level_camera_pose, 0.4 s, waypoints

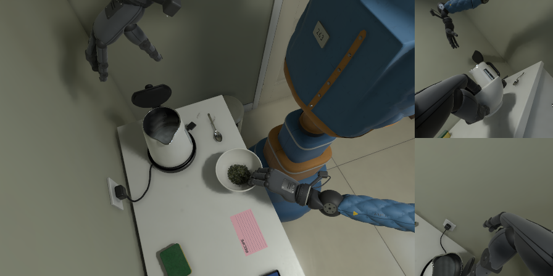R -180 393 376, 0 100 0, -95 0 -33, 96, tips 17 -13 122, 29 106 124, 6 107 125, -18 107 121. L 129 799 253, -58 77 26, 70 64 -32, 0, tips 17 -41 123, 24 -56 124, 6 -56 124, -14 -64 120. Camera 867, -4 89 45, 100 4 0
R455598344500600500405500467096t500500500i500500500m500500500r500500500 L532700313442577526570564468000t500500500i500500500m500500500r500500500

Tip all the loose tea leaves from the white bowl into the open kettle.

L532696313442577527570564468000t504474487i499516492m500508496r500502499
